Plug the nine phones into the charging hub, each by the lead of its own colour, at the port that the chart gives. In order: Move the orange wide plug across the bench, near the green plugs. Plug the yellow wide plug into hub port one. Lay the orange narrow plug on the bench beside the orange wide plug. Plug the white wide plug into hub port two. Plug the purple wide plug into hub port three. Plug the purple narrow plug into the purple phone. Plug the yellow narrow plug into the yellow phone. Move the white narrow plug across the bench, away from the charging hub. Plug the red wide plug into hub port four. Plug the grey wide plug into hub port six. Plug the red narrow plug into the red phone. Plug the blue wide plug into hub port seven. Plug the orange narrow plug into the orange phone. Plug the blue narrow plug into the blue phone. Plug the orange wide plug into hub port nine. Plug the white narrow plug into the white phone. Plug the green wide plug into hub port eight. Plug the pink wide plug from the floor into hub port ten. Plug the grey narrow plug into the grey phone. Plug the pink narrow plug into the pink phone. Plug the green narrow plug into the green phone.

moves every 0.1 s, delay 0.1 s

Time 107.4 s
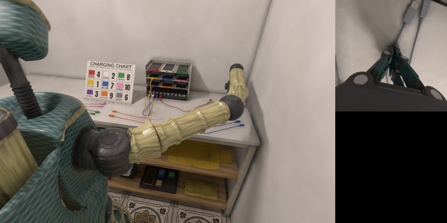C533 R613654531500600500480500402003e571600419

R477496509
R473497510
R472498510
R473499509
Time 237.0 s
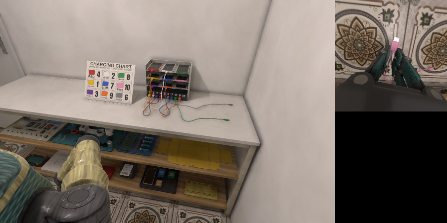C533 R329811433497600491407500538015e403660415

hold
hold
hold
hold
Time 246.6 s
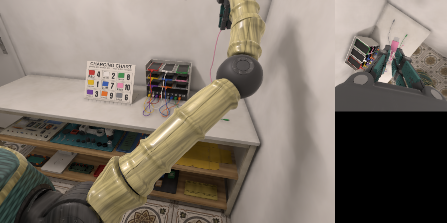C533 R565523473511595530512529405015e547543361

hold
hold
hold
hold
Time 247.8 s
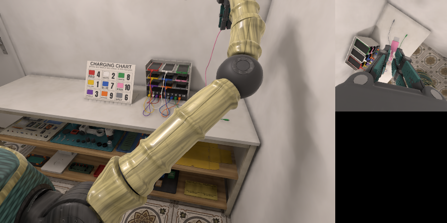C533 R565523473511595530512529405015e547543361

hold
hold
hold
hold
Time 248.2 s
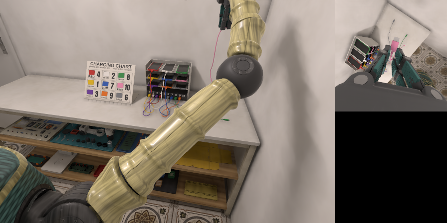C533 R565523473511595530512529405015e547543361

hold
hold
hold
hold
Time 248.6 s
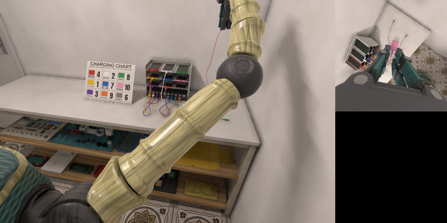C533 R565523473511595530512529405015e547543361

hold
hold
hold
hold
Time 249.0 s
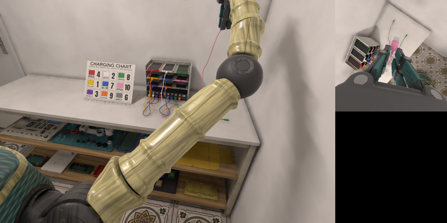C533 R565523473511595530512529405015e547543361

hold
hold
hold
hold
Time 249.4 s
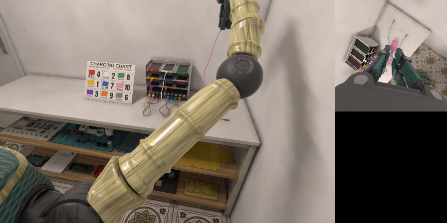C533 R565523473511595530512529405015e547543361

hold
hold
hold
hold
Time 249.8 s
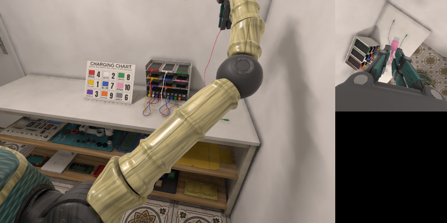C533 R565523473511595530512529405015e547543361

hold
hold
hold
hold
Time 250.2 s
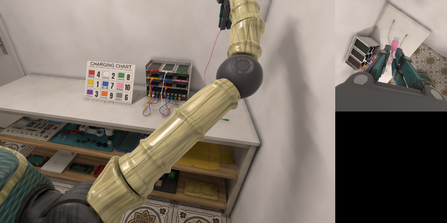C533 R565523473511595530512529405015e547543361

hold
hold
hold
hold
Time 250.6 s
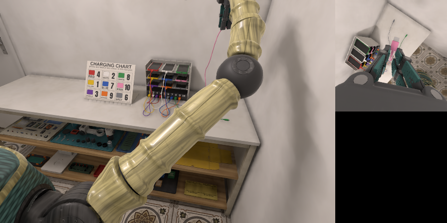C533 R565523473511595530512529405015e547543361

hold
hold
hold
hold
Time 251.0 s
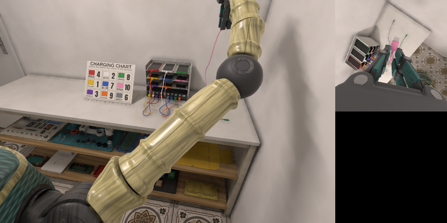C533 R565523473511595530512529405015e547543361

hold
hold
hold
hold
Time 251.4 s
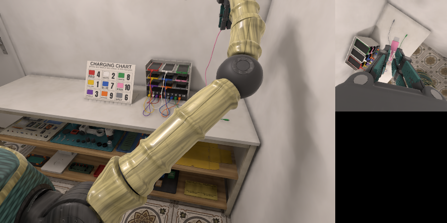C533 R565523473511595530512529405015e547543361

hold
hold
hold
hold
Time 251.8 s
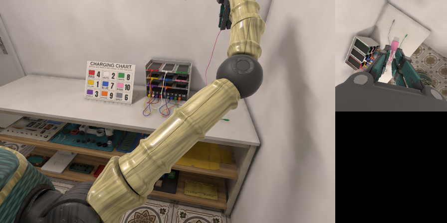C533 R565523473511595530512529405015e547543361

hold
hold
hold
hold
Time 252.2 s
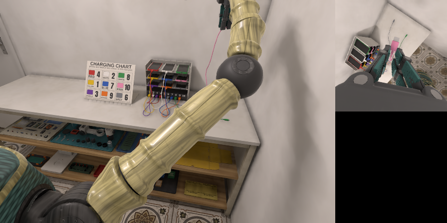C533 R565523473511595530512529405015e547543361

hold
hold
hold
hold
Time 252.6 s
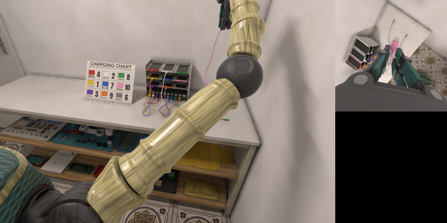C533 R565523473511595530512529405015e547543361

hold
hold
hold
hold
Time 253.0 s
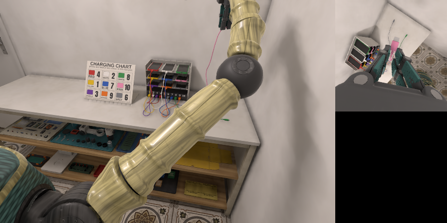C533 R565523473511595530512529405015e547543361

B505500497
B515500491
B528500483
B540499474
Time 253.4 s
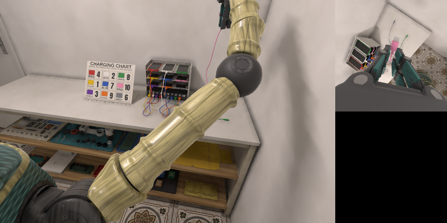C533 R567522476512594531511529405015e548543365

R501501501 B549498467
B556498465
B561497464
R498500502 B563497463
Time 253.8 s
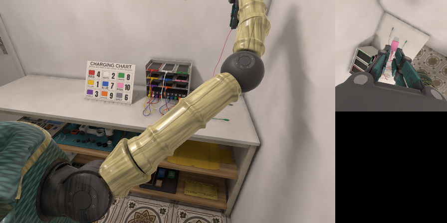C533 R585523482515595529501529404015e554543373

B563497466
B559498469
B552498472
B543498476
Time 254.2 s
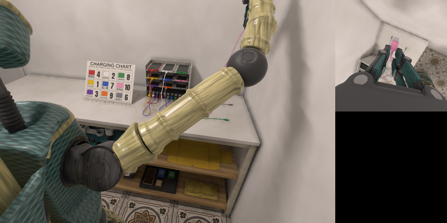C533 R603523489517595527492529405015e561543383

B533499483
R498498500 B520499492
R496498501
hold
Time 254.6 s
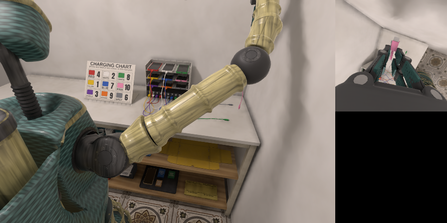C533 R610524491518595527488529405015e564543387

R496496497
hold
hold
hold
